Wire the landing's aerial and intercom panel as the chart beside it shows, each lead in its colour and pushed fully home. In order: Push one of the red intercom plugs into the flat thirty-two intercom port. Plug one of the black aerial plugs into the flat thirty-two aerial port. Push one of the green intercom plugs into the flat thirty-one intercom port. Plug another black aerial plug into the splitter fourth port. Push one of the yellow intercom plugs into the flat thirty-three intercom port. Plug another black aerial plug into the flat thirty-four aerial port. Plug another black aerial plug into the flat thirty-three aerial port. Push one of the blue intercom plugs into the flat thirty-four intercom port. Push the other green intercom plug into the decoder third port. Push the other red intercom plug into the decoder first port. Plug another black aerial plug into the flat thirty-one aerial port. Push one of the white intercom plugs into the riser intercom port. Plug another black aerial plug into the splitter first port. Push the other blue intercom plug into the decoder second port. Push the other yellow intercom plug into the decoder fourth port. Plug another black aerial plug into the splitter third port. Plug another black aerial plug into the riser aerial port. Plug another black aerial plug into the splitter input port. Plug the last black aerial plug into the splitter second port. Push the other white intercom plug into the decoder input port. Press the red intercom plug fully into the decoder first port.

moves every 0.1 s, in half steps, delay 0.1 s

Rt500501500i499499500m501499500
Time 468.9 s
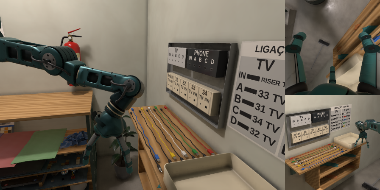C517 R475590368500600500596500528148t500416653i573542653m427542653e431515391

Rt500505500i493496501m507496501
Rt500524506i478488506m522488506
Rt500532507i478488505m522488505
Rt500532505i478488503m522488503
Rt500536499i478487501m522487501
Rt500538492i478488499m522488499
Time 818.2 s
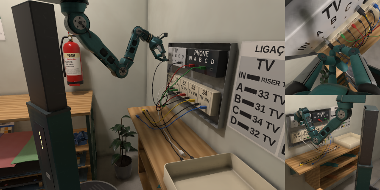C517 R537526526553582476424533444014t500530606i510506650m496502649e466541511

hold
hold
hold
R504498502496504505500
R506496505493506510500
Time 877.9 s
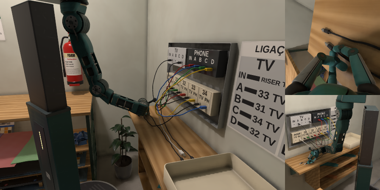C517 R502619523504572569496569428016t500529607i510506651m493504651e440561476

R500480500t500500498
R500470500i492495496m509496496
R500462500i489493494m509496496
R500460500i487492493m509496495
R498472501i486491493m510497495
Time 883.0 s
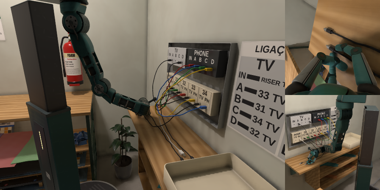C517 R502619524500571570501570429026t500529607i515509651m486508651e444560476

R498510501498500501500i491495501m508496501
Ri484491492m516491491
Rm515491491
Ri493497495m508496495
Ri494498497m507497497
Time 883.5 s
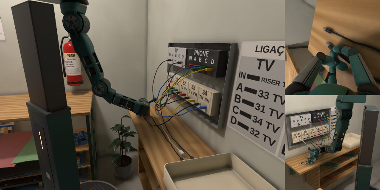C517 R502620524500572570500570428016t500529607i509505650m491505650e444560476

Ri495498498m506497498
Ri495498498
hold
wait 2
R500498503
R498490501
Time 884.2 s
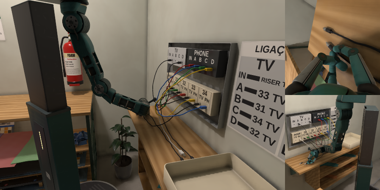C517 R502619524500572570501570428017t500529607i509505651m491505651e444560476

R500478503t500500499
R501468502i492495495m509495495
R500462500i490494494m511494494
R500462500t500500501i488493494m512493494
R501474502i487493493m512493493
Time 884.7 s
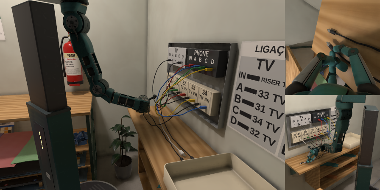C517 R502612525500572569500569428017t500529606i509505651m492505651e440561476

Rm513493492
Rt500500499
hold
hold
R499492498494496492500
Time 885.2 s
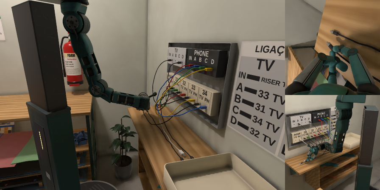C517 R502610525500572570500570428016t500529606i509505651m492505651e439561476

R497480500485490486500
R496468501476486481500
R497456500469486476500
R498438497462488476500
R497418492457492480500
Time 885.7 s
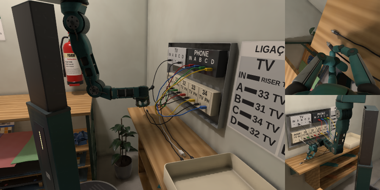C517 R502601524508586551519549415016t500529606i509505651m492505651e435562478

R496400485460504487500
R495390476465516494500
R496388468476530501500
R500390463485540504500
R502402459494548509500
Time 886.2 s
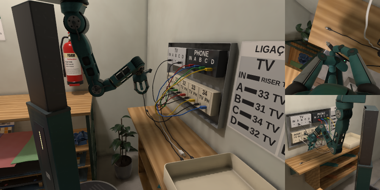C517 R501573516518596523504523403016t500529606i509505651m492505651e439561480

R506414458500550510500
R510426457504550509500
R514432459509550508500
R518434461509550506500
R527434462508550501500
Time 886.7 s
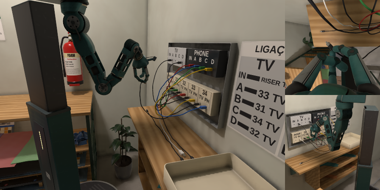C517 R504553505520596519459526413016t500529606i509505651m492505651e450558478

R540434467509550496500
R552434476510548493500
R567436490508546484500
R578438504505542474500
R584442515498538467500
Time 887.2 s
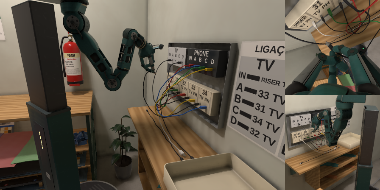C517 R520536500538591515430539440016t500529606i509505651m492504651e462552480

R584448519492536466500
R576460515488534467500
R567472510486530471500
R552480503486524478500
R538486501488518487500
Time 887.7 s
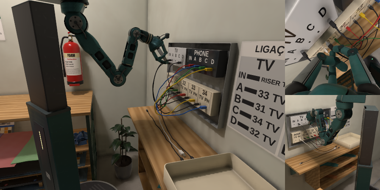C517 R539525502561579493427552456015t500529606i508505651m492504651e465549491

R520494500492510493500
hold
hold
R498502501499500498500
hold
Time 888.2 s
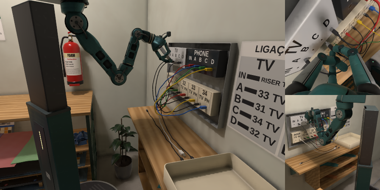C517 R542525502563577487427553458015t500529606i508505651m493504651e464549493

hold
hold
R502500503500500497500
R505498506501500494500
R506500508501498494500
R508500507501498494500
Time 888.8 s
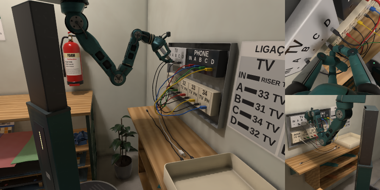C517 R542525503565575488428555458015t500529606i508505651m493504651e463550493

R508500504502500496500
R508500504
R508500504
R508498504
R510498503
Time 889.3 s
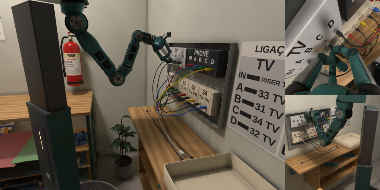C517 R545525504566574488429557458015t500529606i508505651m493504651e463549493

R510500503
R507500502
R507500502
hold
R507502502
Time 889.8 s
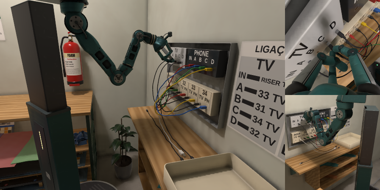C517 R546524504566574488429557458015t500529606i509505651m493504651e464549493

hold
hold
hold
R508502501
R514504502
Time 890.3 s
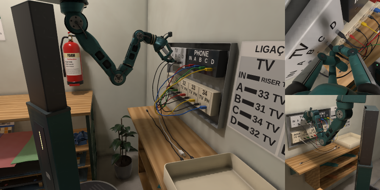C517 R546524504566574488429557458015t500529606i509505651m492504651e464549493

R520504503
R522504503
R522504503
R522502503
Rt500500501
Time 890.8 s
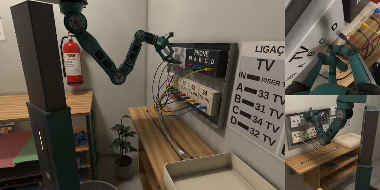C517 R548525504566574488429557458016t500529606i509505651m492505651e465548493

Rt500500499
hold
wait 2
R512504503
R507504502
R501502502
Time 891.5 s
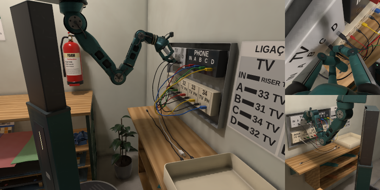C517 R548525504566574488429557458016t500529605i509505651m492505651e465548493

R496502501
R494502499
Rt500500502
R497500500t500500499
hold
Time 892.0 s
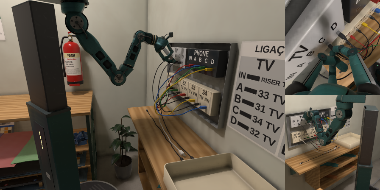C517 R547525504567574488429557458015t500529605i508505651m493504650e464549493

Rt500500499i504503499m495503499
Ri509505499m491505499
Rt500500501
Rt500500501i510505499m490506500
Rt500500502i505503502m495503502
Ri502501503m498501503
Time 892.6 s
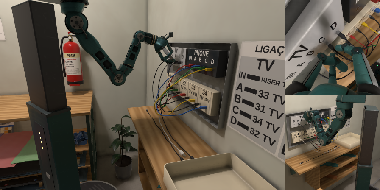C517 R547525504567574489429557458030t500529605i518510649m483510649e464549493

Ri499499503
hold
hold
hold
R483488500496488501500
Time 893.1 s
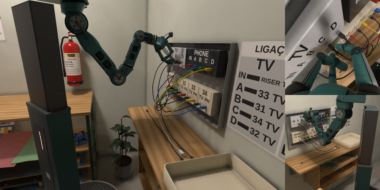C517 R547525504567574489429557458030t500529607i518510653m482510652e464549493

R464480502492476503500
R438490504494468509500
R416510508498464517500
R408540514502466526500
R410566517505472534500
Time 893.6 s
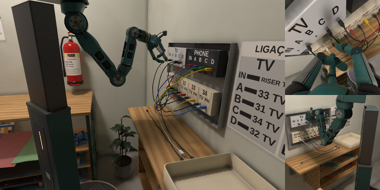C517 R530526507560580504438549438030t500529607i517510653m482510652e463550489

R416586518506476538500
R423592520502474536500
R430594527493466530500
R438590534487458522500
R452582539484452512500
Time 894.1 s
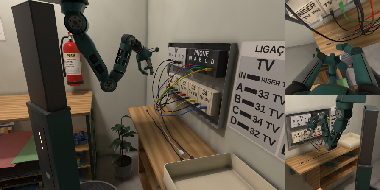C517 R509550514533594513447530420030t500529607i517510653m482510652e449558485

R467570540482448503500
R479564536482446496500
R487562532484446492500
R494562529487446490500
R502564526490446487500
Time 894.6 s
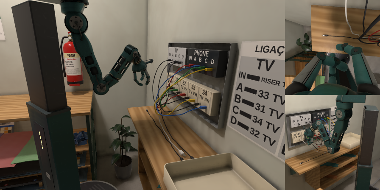C517 R504568523529595513492516402030t500529607i517510653m482510652e439561484

R510570523495446486500
R517576520501448484500
R520580517510454483500
R521584514518462487500
R518590511531476494500
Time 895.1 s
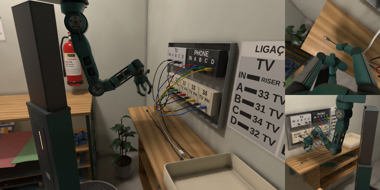C517 R508588529533590530537517409030t500529607i517510653m482510652e435562482

R516594508540488503500
R508584504544502515500
R504566502542514529500
R504550502538520537500
R505538504533520540500
